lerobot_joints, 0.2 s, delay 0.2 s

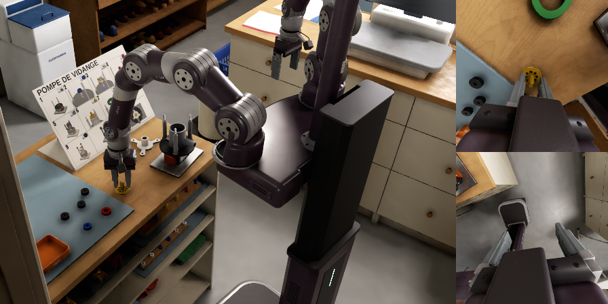R joints 28 -7 30 125 0 32 -29, 278 -306 310, 0 0 -100, 0 -100 0, 94. L joints 11 57 33 72 0 18 -56, 462 268 33, 0 0 -100, -70 -72 0, 29. Torso joints 890. Base. Camera -576 998 1159, 50 -61 -62, -74 -67 6
{"right_j1.pos": 28.5, "right_j2.pos": -7.3, "right_j3.pos": 29.8, "right_j4.pos": 125.2, "right_j5.pos": 0.1, "right_j6.pos": 32.3, "right_j7.pos": -28.5, "right_grip.pos": 100, "left_j1.pos": 11.3, "left_j2.pos": 57.2, "left_j3.pos": 32.9, "left_j4.pos": 72.1, "left_j5.pos": 0.4, "left_j6.pos": 17.7, "left_j7.pos": -55.9, "left_grip.pos": 31, "t1.pos": 890.4, "forward.pos": 0.0, "left.pos": 0.0, "turn_left.pos": 0.0}

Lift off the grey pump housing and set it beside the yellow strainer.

{"right_j1.pos": 28.5, "right_j2.pos": -7.4, "right_j3.pos": 29.8, "right_j4.pos": 125.3, "right_j5.pos": 0.1, "right_j6.pos": 32.3, "right_j7.pos": -28.6, "right_grip.pos": 100, "left_j1.pos": 6.8, "left_j2.pos": 46.9, "left_j3.pos": 34.1, "left_j4.pos": 80.0, "left_j5.pos": 0.4, "left_j6.pos": 18.8, "left_j7.pos": -51.3, "left_grip.pos": 81, "t1.pos": 890.4, "forward.pos": 0.0, "left.pos": 0.0, "turn_left.pos": 0.0}
